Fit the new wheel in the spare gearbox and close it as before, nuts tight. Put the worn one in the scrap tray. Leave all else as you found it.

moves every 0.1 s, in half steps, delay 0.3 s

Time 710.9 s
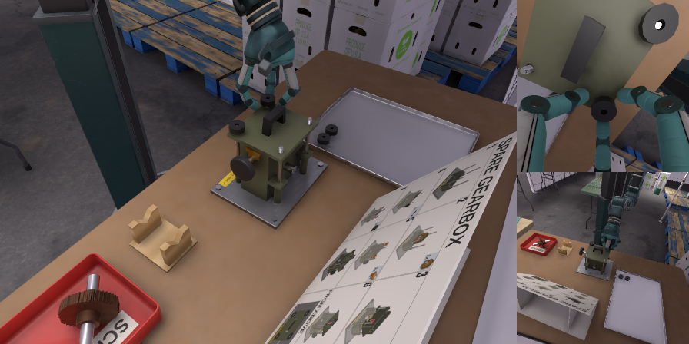C545 R505601405500600500420500560044t500471652i526515652m474515652e448555465

R498498500502426500500
R500498498502410500500
R502500498500404500500
R502500498500402500500
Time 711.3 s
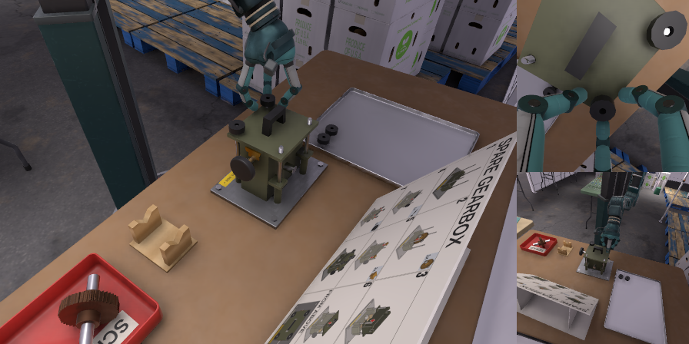C545 R505601405500600500407500537045t500469652i527516652m473515652e449555463

R500500498500402500500
R500500498500426500500
R500498500502464500500
R500498500
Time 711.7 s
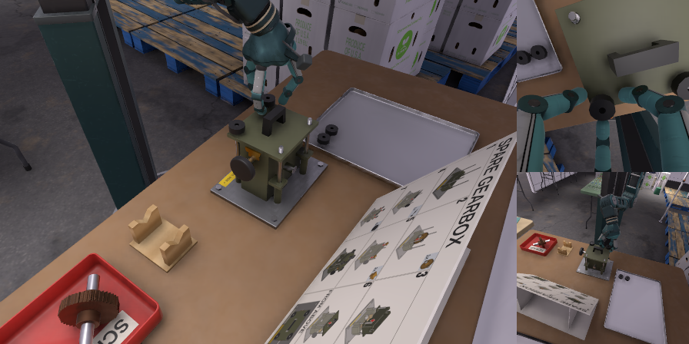C545 R505601405500600500406500465045t500469652i527516652m473515652e454553453

hold
R500500500
Rt500505500i496498500m504498500
Rt500510500i491495500m509495500
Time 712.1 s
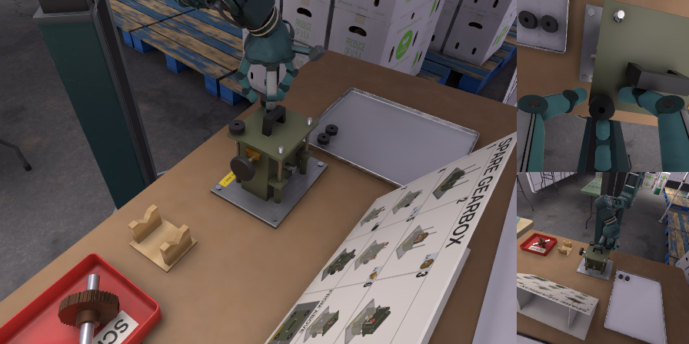C545 R505601405500600500418500443045t500469652i527516652m473515652e456553451

Rt500511500i491495500m510494500
Rt500502499i498499499m503498499
Rt500509496i489494495m512493494
Rt500517491i480489488m521488487
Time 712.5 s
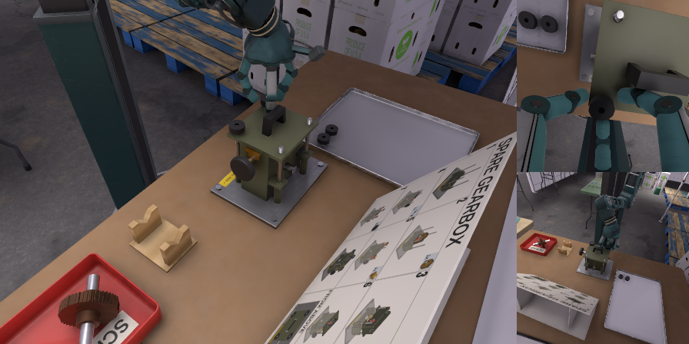C545 R505601405500600500418500443033t500476652i522513652m478513652e456553451

Rt500522490i476486485m526485484
Rt500516492i482490490m520488488
R500500500498508500500
R500500500498524500500
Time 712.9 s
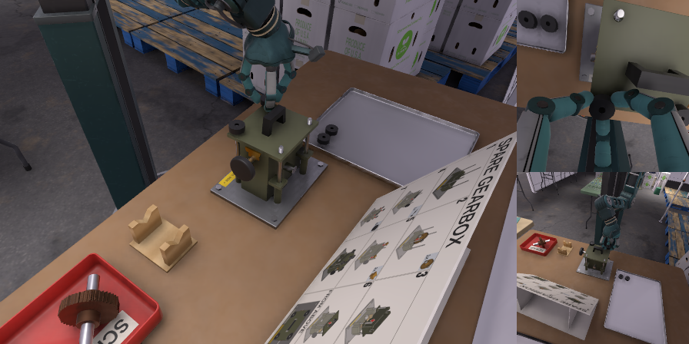C545 R505601405500600500418500443025t500479651i517510650m482511651e456553451

R500500500500542500500
R500500500500558500500
R500500500500568500500
R500500500500572500500
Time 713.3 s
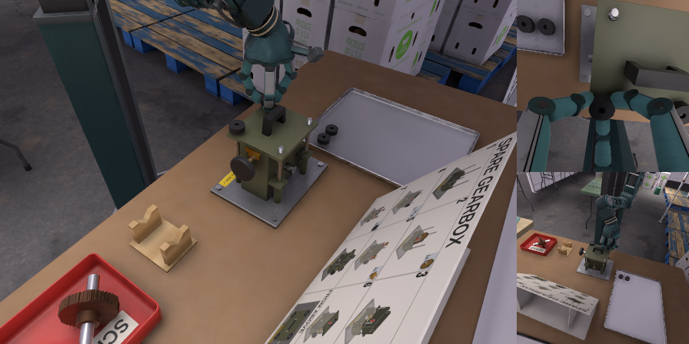C545 R505601405500600500411500454025t500479651i517510650m482511651e454553453

R502500500498572500500
R502500500498572500500
R502500498500572500500
R502502498500570500500t500517492i481489489m521487488
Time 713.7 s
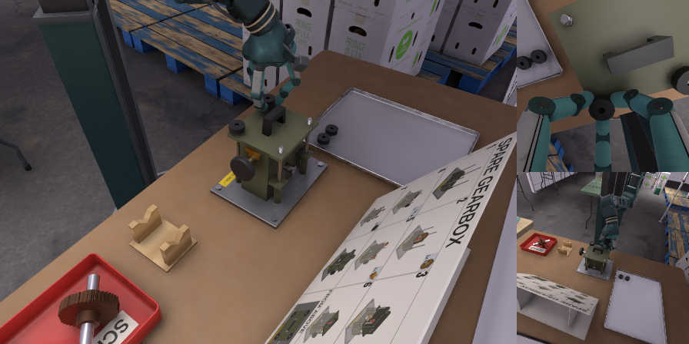C545 R505601405500600501400500504025t500479651i517510650m482511651e450555461

R502500498498554498500t500516493i483489490m519488489
R502500498498526498500t500518491i480488487m522486486
Rt500521490i477486485m525484484
Rt500523488i474484482m528483481
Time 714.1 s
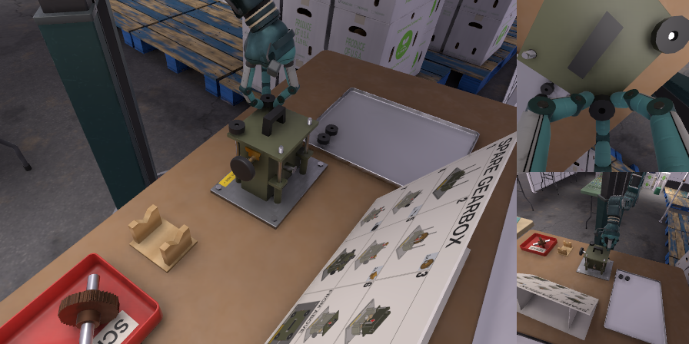C545 R505601405500600500416500554024t500479651i517510650m482511651e448555465

Ri475484482m528483481
Rt500512495i486492493m515491492
Rt500499500i500500501m500500501
Rt500499500i501500500m499500500
Rt500498500i501501500m499501500
Rt500498500i501501499m499501499
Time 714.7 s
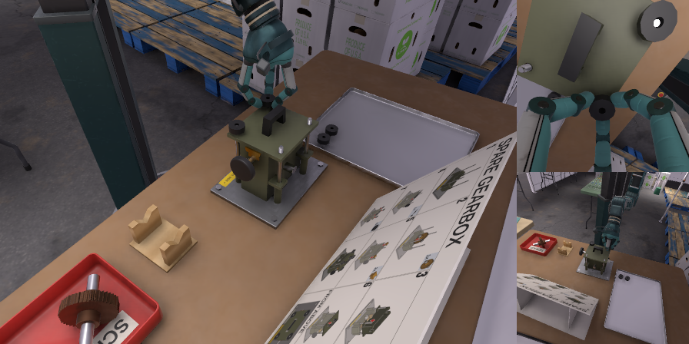C545 R505601406501600499420501560026t500479651i517510651m481511651e447555465

Rt500497500i502501500m499501500
Rt500494501i506503501m495503500
Rt500494500i508504501m494503500
Rt500495500i506503501
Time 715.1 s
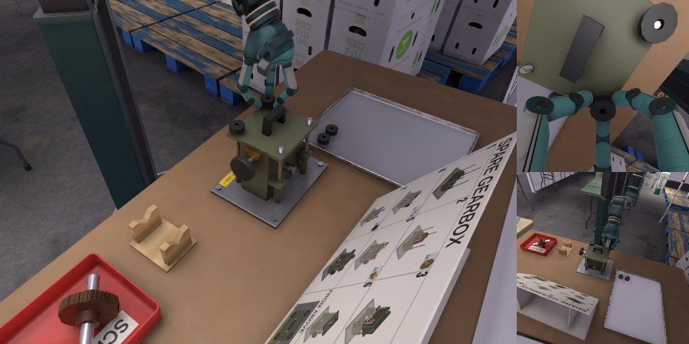C545 R505601405501600499420501559032t500476651i520511651m478513652e448555465

Rt500497501m498501501
R500500502500492500500i501501501
R500500502500480502500
R500500500500456502500
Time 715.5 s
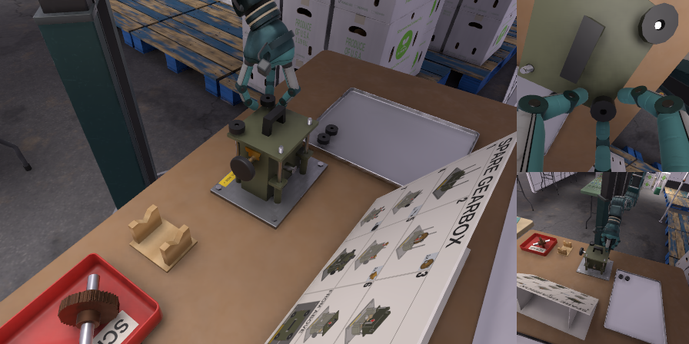C545 R505601405501600500420501559045t500469652i526515652m473516652e448555465

R500500500502428500500
R500500500502410500500
R500498498500404500500
R500500498500402500500
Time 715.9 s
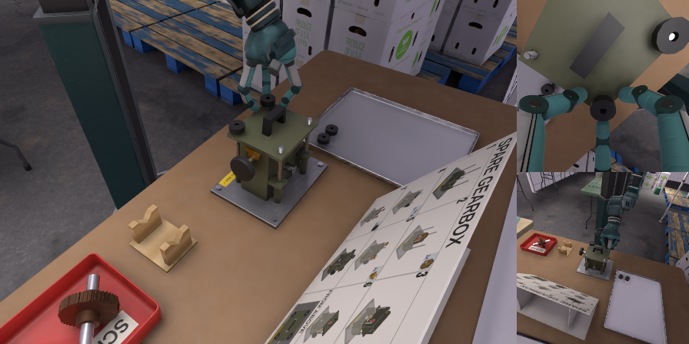C545 R505601406500600500404500529046t500469653i527516653m473516653e449555463

R500500500500402500500
R500500500500424500500
R500500498502466500500
hold
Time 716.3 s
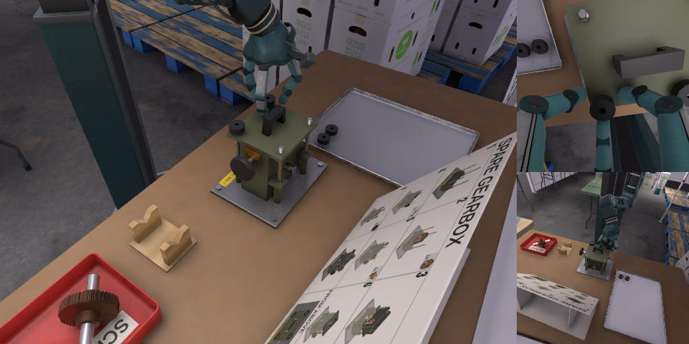C545 R505601405500600499410500457046t500469653i527516653m473516653e454553454

R500498500500500500500
hold
hold
Rt500506500i495497500m505497500
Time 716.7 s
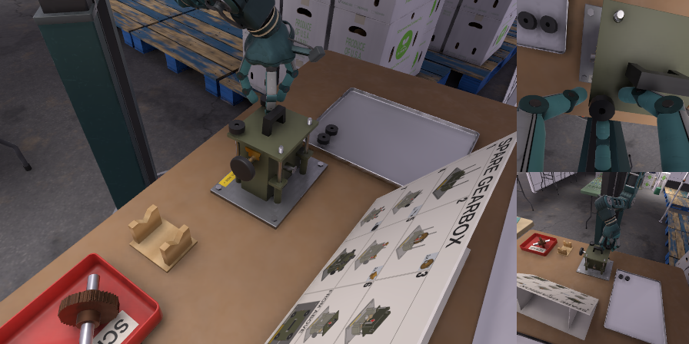C545 R505601405500600500418500443046t500469653i527516653m473516653e456553451

Rt500512500i490494500m510494500
Rt500510500i492495500m508495500
Rt500508497i490494496m510494496
Rt500516492i481489489m520489489
Rt500524486i472484480m530483479
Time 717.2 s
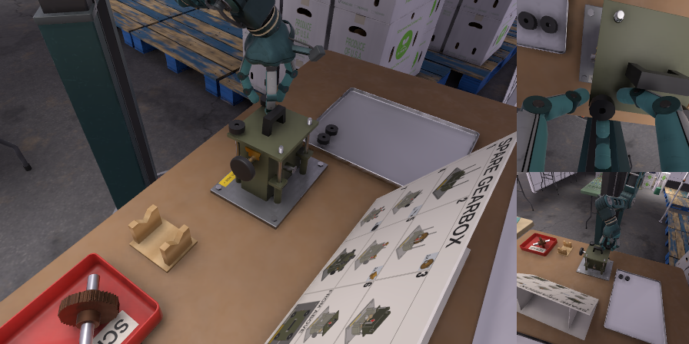C545 R505601405500600500418500443032t500477653i521512653m479512653e456553451

R498500500500508500500i474485482m528484481
R498500500500524500500t500517492i481489489m522487487
R498500500500542500500t500517492i480488488m523486486
R498500502500558500500t500520490i477487485m526485483
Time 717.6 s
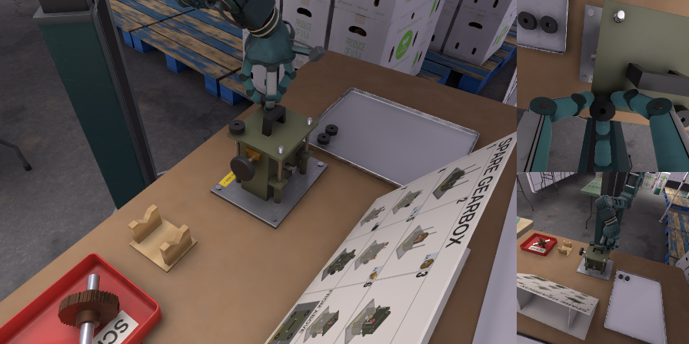C545 R505601405500600500417500444024t500480651i517510651m482511652e455553451

R500500502500568500500t500518491i480488488m523486486
R500500502500572500500t500520489i477487485m526485483
R500500502500572500500t500522488i474485483m529483480
R500500502498572500500t500524487i473484481m530482478
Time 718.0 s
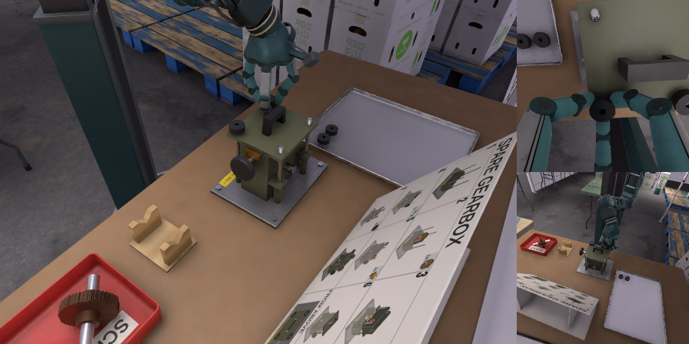C545 R505601405500600500403500477024t500480651i517510651m482511652e452554457

R500498502498572500500t500523487
R500498502500572500500
R502498502500554498500
R502498502498526498500
